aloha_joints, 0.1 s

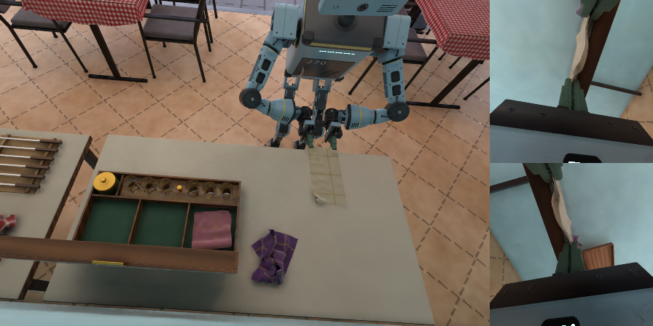R joints 78 26 -104 110 -51 -91 13, 500 -59 6, 100 8 6, -6 0 100, 2. L joints 78 24 -105 109 -50 -93 13, 499 55 7, 100 -7 5, 5 0 -100, 2. Torso joints 372. Base. Camera 1213 -401 1022, -50 3 -86, -6 100 6
[1.367, 0.425, -1.829, 1.905, -0.872, -1.620, 0.228, 0.02, 1.356, 0.447, -1.818, 1.912, -0.891, -1.589, 0.232, 0.02, 0.372, 0.000, 0.000, 0.000]

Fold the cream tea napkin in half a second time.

[1.403, 0.445, -1.797, 2.007, -0.754, -1.631, 0.157, 0.05, 1.385, 0.464, -1.774, 2.014, -0.767, -1.604, 0.150, 0.00, 0.372, 0.000, 0.000, 0.000]
